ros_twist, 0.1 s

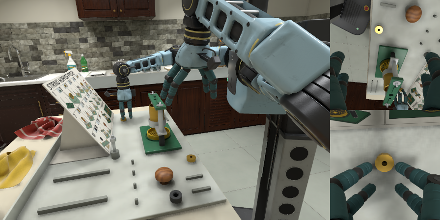R 589 -76 43, 0 0 -100, 36 -93 0, 31, tips 18 -25 130, 19 22 130, -19 23 130, -19 -22 130. L 262 258 242, 14 -21 -97, 85 53 1, 112, tips 18 66 131, 19 -66 131, -19 -67 131, -19 66 131. Base. Camera 229 754 377, 19 -92 -34, -98 -18 -4

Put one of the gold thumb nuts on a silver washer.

right_twist: {linear: {x: 0.001, y: 0.008, z: -0.017}, angular: {x: 0.00, y: 0.00, z: 0.00}}
right_gripper: {position: 0.039}
right_thumb: {thumb_x: 0.000, thumb_y: 0.000, thumb_z: 0.000}
right_index: {index_x: 0.000, index_y: -0.012, index_z: -0.005}
right_middle: {middle_x: 0.000, middle_y: -0.009, middle_z: -0.007}
right_ring: {ring_x: 0.000, ring_y: 0.010, ring_z: -0.007}
left_twist: {linear: {x: 0.000, y: 0.000, z: 0.000}, angular: {x: 0.00, y: 0.00, z: 0.00}}
left_gripper: {position: 0.112}
left_thumb: {thumb_x: 0.000, thumb_y: 0.000, thumb_z: 0.000}
left_index: {index_x: 0.000, index_y: 0.000, index_z: 0.000}
left_middle: {middle_x: 0.000, middle_y: 0.000, middle_z: 0.000}
left_ring: {ring_x: 0.000, ring_y: 0.000, ring_z: 0.000}
cmd_vel: {linear: {x: 0.000, y: 0.000}, angular: {z: 0.00}}
